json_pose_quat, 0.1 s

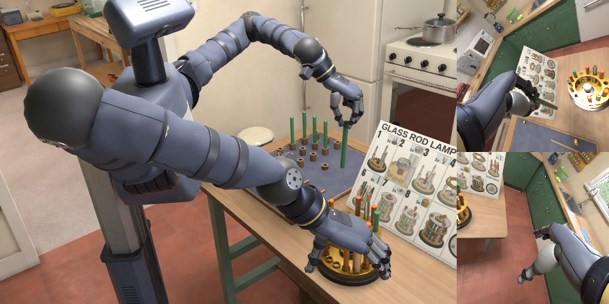R 414 -372 340, 0 0 -100, 100 0 0, 96, tips 15 -12 123, 21 106 124, 4 106 125, -13 107 122, -28 104 102. L 522 134 359, 1 0 -100, -94 35 -1, 5, tips 15 -36 124, 24 -56 126, 7 -54 126, -10 -43 56, -22 -42 51. Base. Camera 287 -917 892, -8 87 -49, 99 3 -11
{"right": {"position": [0.414, -0.372, 0.340], "rotation": [0.000, -0.707, -0.707, 0.000], "gripper": 0.096, "thumb": [0.015, -0.012, 0.123], "index": [0.021, 0.106, 0.124], "middle": [0.004, 0.106, 0.125], "ring": [-0.013, 0.107, 0.122], "little": [-0.028, 0.104, 0.102]}, "left": {"position": [0.522, 0.134, 0.359], "rotation": [0.003, -0.570, 0.822, -0.005], "gripper": 0.005, "thumb": [0.015, -0.036, 0.124], "index": [0.024, -0.056, 0.126], "middle": [0.007, -0.054, 0.126], "ring": [-0.010, -0.043, 0.056], "little": [-0.022, -0.042, 0.051]}, "base": [0.000, 0.000, 0.000]}

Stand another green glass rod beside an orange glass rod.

{"right": {"position": [0.413, -0.372, 0.340]}, "left": {"position": [0.530, 0.091, 0.369], "rotation": [0.004, -0.545, 0.839, -0.011], "gripper": 0.000, "thumb": [0.016, -0.048, 0.121], "index": [0.022, -0.047, 0.123], "middle": [0.006, -0.049, 0.123], "ring": [-0.011, -0.043, 0.055], "little": [-0.022, -0.042, 0.050]}}
